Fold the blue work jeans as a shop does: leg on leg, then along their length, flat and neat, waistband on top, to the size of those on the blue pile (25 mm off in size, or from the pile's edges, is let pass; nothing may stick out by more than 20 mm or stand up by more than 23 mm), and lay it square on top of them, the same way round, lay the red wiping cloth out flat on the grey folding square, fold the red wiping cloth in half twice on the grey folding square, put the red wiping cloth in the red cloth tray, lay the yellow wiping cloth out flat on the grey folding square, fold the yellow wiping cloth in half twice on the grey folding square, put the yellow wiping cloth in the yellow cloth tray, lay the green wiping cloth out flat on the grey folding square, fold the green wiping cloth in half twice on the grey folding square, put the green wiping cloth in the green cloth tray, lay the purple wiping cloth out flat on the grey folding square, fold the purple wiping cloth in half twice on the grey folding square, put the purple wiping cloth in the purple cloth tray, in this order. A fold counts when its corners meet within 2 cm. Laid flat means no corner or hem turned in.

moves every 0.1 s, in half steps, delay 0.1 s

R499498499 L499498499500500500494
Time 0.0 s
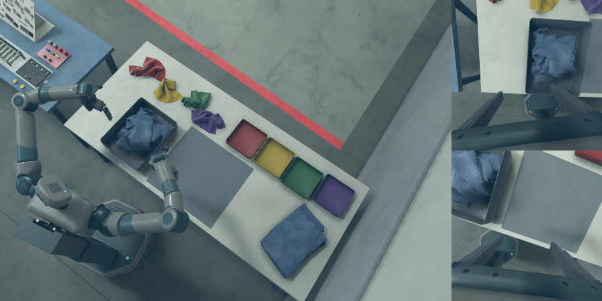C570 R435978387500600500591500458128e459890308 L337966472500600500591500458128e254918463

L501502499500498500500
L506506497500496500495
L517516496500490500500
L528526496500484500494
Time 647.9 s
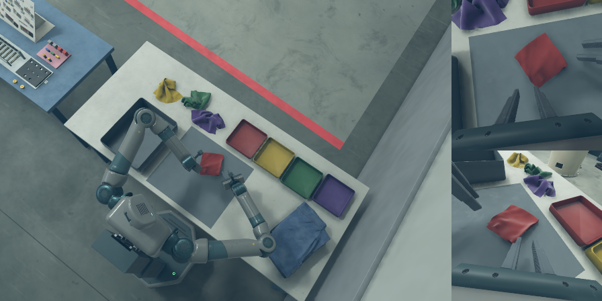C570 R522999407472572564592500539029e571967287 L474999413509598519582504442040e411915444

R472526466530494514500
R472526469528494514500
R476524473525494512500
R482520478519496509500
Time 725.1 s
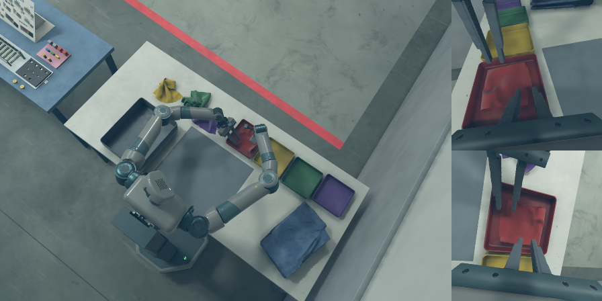C570 R571999464502598521555481581022e574940367 L544999462553577464442502419031e425971474

L499524499
L499520499
L499512499
hold
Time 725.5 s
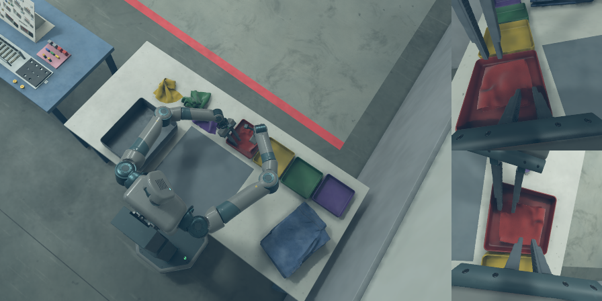C570 R571999464502598521555481581022e574940367 L544999462554577464442503419031e425973474

hold
hold
L497504497500500500497
hold
hold
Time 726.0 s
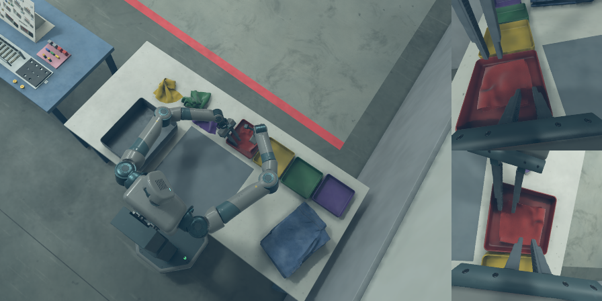C570 R571999464502598521555481581022e574940367 L544999462554576464442503419028e425973473

hold
L496504496500500503497
hold
L494504495501500501497
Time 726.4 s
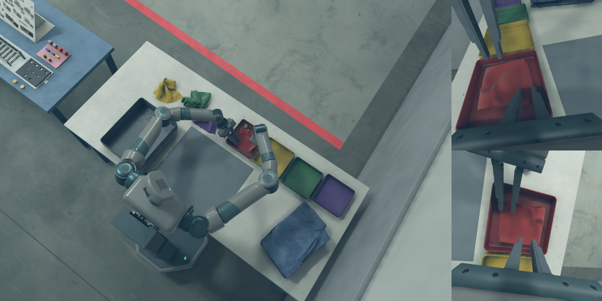C570 R571999464502598521555481581022e574940367 L544999462554576464442503419025e425973474

L495504493
L493504493500500500497
L494504492
L493504493
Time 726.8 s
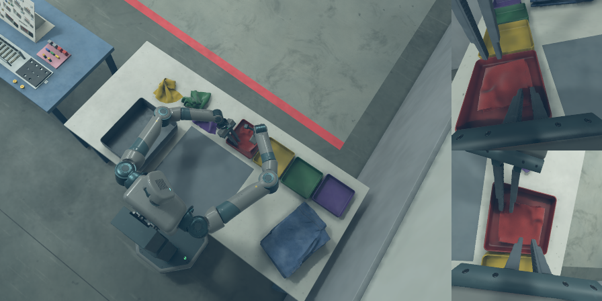C570 R571999464502598521555481581022e574940367 L544999462554576465442504419020e425973474

hold
hold
L496504496
L496504496500500503497
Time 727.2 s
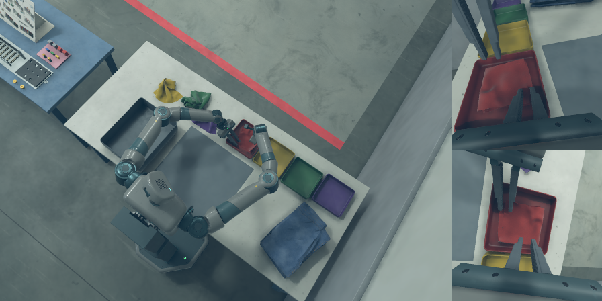C570 R571999464502598521555481581022e574940367 L543999461554576465442504419020e424973474

hold
hold
L496504496
hold
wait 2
